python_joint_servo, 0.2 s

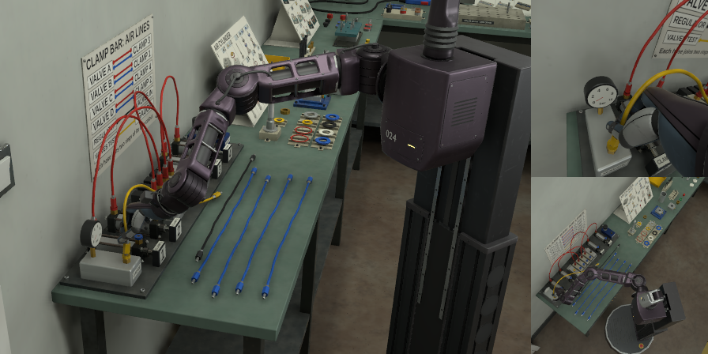R joints 85 28 -122 69 -133 70 -17, 642 -265 105, 52 1 -85, 4 -100 1, 0, tips 22 39 101, 16 38 100, 5 38 53, -8 34 48, -18 34 44. Torso joints 771. Base. Camera 1130 990 924, -50 -74 -45, -84 55 3
arm.servo_j([1.478, 0.496, -2.129, 1.209, -2.324, 1.219, -0.303])
arm.gripper.move(0.000)
arm.move_thumb(0.022, 0.039, 0.101)
arm.move_index(0.016, 0.038, 0.100)
arm.move_middle(0.005, 0.038, 0.053)
arm.move_ring(-0.008, 0.034, 0.048)
arm.move_little(-0.018, 0.034, 0.044)
torso.move(0.771)
base.move(0.000, 0.000, 0.000)

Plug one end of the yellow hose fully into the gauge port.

arm.servo_j([1.446, 0.479, -2.133, 1.180, -2.314, 1.196, -0.312])
arm.move_thumb(0.018, 0.062, 0.087)
arm.move_index(0.020, 0.018, 0.087)
arm.move_ring(-0.008, 0.035, 0.047)
arm.move_little(-0.018, 0.034, 0.043)
torso.move(0.770)
base.move(0.000, 0.000, 0.001)
